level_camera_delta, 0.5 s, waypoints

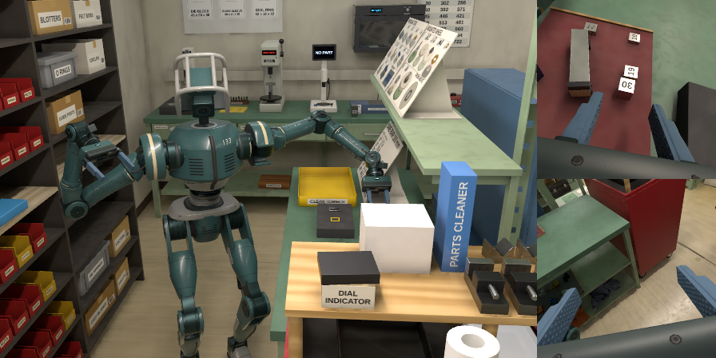R -500 542 1539, 70 52 -49, -57 -1 -82, 110. L 410 796 1803, 0 62 -78, -100 0 0, 54. Base. Camera 887, -1 35 94, 100 2 0

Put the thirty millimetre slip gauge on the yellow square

R500500500 L499549439500500500484 B500500500
